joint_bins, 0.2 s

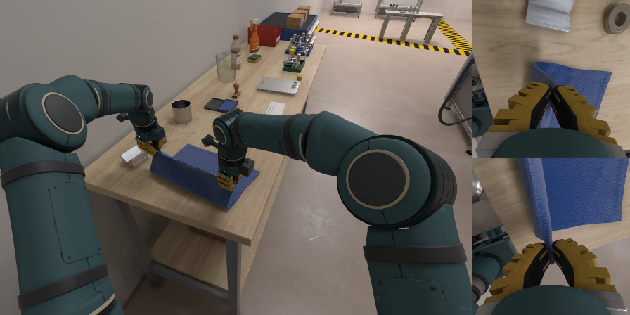R joints -31 60 18 73 -38 61 -18, 539 223 1010, 12 7 -99, 98 -17 11, 6. L joints 34 34 9 75 -28 54 -115, 588 516 1009, 16 8 -98, 98 -16 14, 1. Torso joints 101. Camera 89 31 1507, 71 28 -64, 37 -93 0

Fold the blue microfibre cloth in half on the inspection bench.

135 142 126 104 126 127 115 20 120 149 128 100 126 131 131 5 128
